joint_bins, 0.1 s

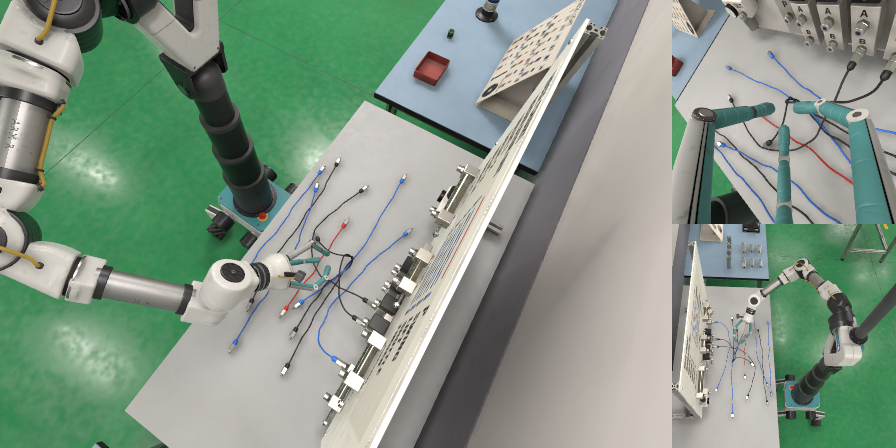R joints 51 66 -86 90 -50 33 -104, 538 -190 174, 28 67 -68, 11 -73 -67, 27, tips 0 -20 199, 18 10 200, -17 10 199. Torso joints 527. Base. Camera 709 -396 1038, -22 33 -92, 81 59 2

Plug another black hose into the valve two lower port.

129 125 129 123 126 138 118 39 128 128 128 128 128 128 128 128 128 128 128 128 128
